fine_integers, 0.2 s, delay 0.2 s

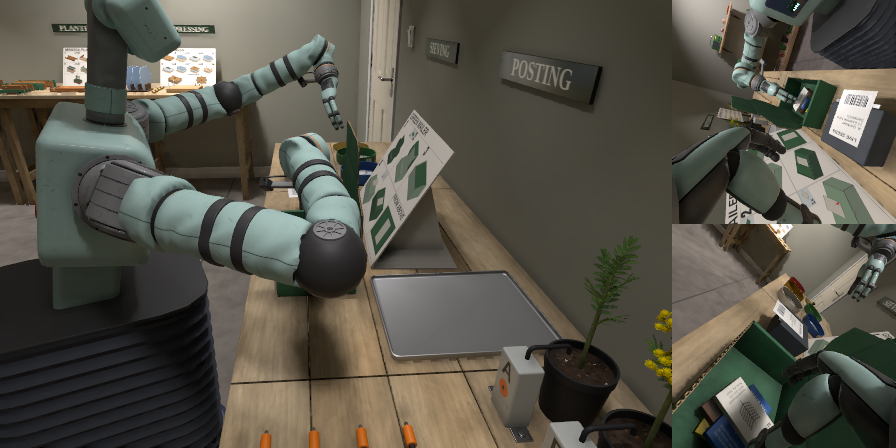R 435 -105 923, 6 -1 -100, 56 83 3, 76, tips 13 -5 105, 18 84 105, 3 83 106. L 628 176 1062, 35 -19 -92, 47 88 0, 74, tips 13 4 105, 18 -83 105, 3 -82 105. Base. Camera 113 -863 1318, 40 81 -44, 90 -44 1
43495,-10513,92267,9048,29484,168,7561,1252,-452,10460,1785,8447,10548,327,8291,10550,62845,17597,106216,6630,26658,-1399,7390,1257,387,10475,1777,-8281,10515,333,-8244,10536,0,0,0

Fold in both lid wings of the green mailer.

43953,-9316,97006,4747,29470,396,8060,1257,-848,10422,1782,8679,10463,331,8707,10528,62857,17583,106208,6632,26663,-1391,7425,1266,439,10451,1776,-8272,10582,333,-8328,10536,-3,-8,-3
